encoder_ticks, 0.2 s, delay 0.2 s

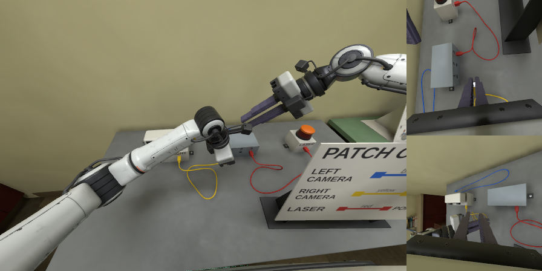R joints 113 63 -111 103 -53 55 39, 497 -181 258, 19 63 -75, -12 -75 -65, 26. L joints 55 1 -63 90 -130 88 -14, 447 -134 103, 16 -38 -91, -99 -8 -14, 7. Torso joints 386. Base. Head -4 46. Camera 151 -5 556, 70 -5 -72, -7 -100 0
3328,2770,787,3218,1447,2676,2496,26,2674,2061,1334,3077,568,3047,1883,7,386,0,0,2048,2005,2569

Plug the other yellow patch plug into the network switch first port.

3329,2761,788,3228,1440,2666,2513,26,2655,2096,1423,3107,614,3077,2012,0,386,0,0,2048,2006,2568
